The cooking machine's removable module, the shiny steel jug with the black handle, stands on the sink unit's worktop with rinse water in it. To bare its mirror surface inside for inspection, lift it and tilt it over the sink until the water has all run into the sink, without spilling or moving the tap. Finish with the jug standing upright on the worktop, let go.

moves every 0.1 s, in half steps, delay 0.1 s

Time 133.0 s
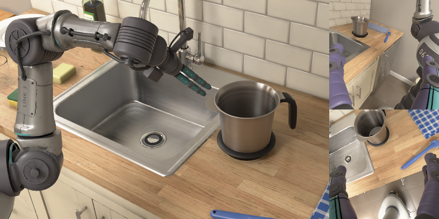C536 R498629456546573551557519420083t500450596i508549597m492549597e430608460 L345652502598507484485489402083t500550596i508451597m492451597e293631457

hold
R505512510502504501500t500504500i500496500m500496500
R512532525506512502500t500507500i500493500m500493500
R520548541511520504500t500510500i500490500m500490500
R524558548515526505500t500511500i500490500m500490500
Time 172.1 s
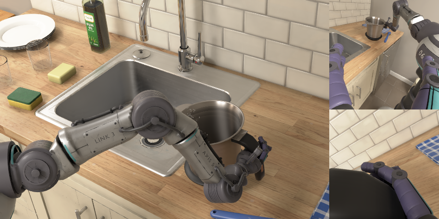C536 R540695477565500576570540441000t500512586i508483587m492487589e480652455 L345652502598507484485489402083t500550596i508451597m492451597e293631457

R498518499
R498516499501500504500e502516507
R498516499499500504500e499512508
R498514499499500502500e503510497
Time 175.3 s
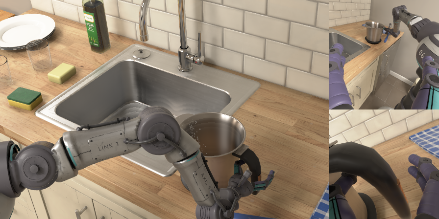C536 R533706468565501576573530438058t500465596i508534597m492534597e481658453 L345652502598507484485490402083t500550596i508451597m492451597e293631457

R446482437
R446472437
R448462442
R459458454e498472489
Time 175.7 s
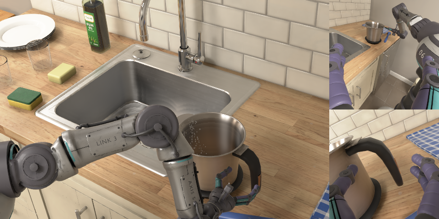C536 R523701456565501576572530438060t500464596i508535597m492535597e481657454 L345652502598507484485490402083t500550596i508451597m492451597e293631457

R468456464e497452465
R475456468e494450462
R479458474e491456476
R488466485499500502500e491468489
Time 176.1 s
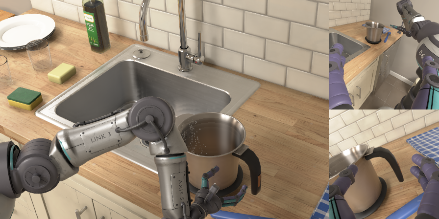C536 R516691448565501576573530438060t500464596i508535597m492535597e480648449 L345652502598507484485490402083t500550596i508451597m492451597e293631457

R496482494
hold
hold
hold
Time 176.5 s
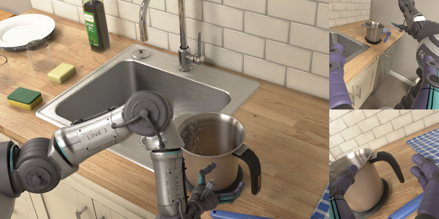C536 R515688447565502576572531438060t500464596i508535597m492535597e479644447 L345652502598507484485490402083t500550596i508451597m492451597e293631457

hold
hold
hold
hold
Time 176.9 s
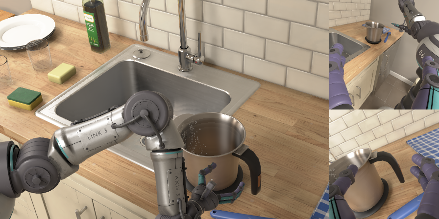C536 R515688447565501576572531438060t500464596i508535597m492535597e479644447 L345652502598507484485490402083t500550596i508451597m492451597e293631457

hold
hold
hold
hold
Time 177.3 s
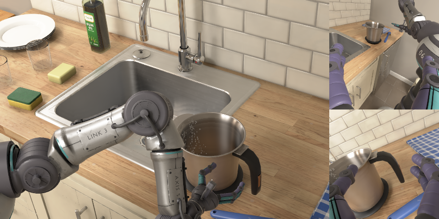C536 R515688447565502576572531438060t500464596i508535597m492535597e479644447 L345652502598507484485490402083t500550596i508451597m492451597e293631457

hold
hold
hold
hold
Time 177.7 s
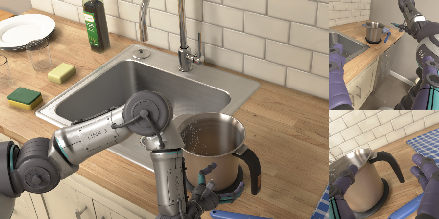C536 R515688447565502576572531438060t500464596i508535597m492535597e479644447 L345652502598507484485490402083t500550596i508451597m492451597e293631457

hold
hold
hold
hold
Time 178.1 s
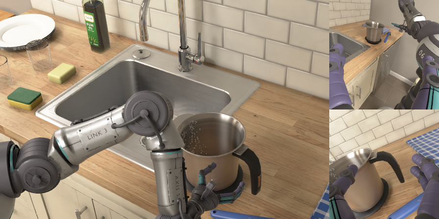C536 R515688447565502576572531438060t500464596i508535597m492535597e479644447 L345652502598507484485490402083t500550596i508451597m492451597e293631457

done
